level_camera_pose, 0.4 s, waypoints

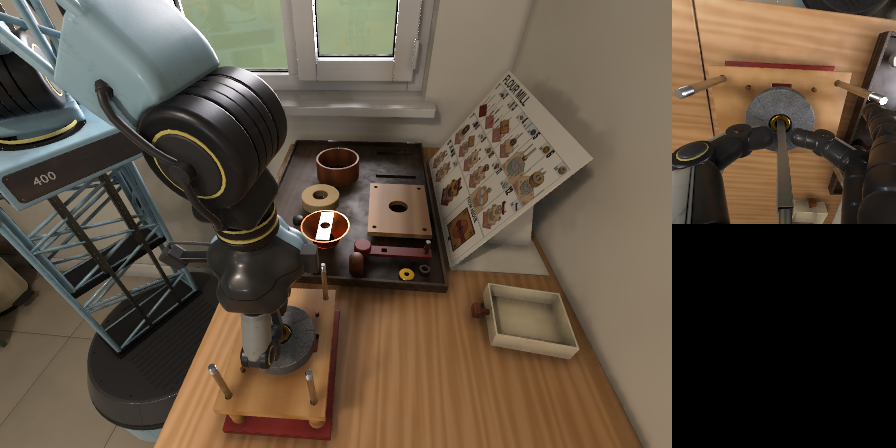R -90 387 241, 0 100 5, 7 -5 100, 17, tips 0 -23 158, 30 100 173, 0 17 161, -30 100 174. Camera 1364, -2 66 75, 100 3 0
R477597310500600505507495600017t500500500i500500500m500500500r500500500

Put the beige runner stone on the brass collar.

R477590310500600505508495600042t500488500i500523485m500514500r500521486
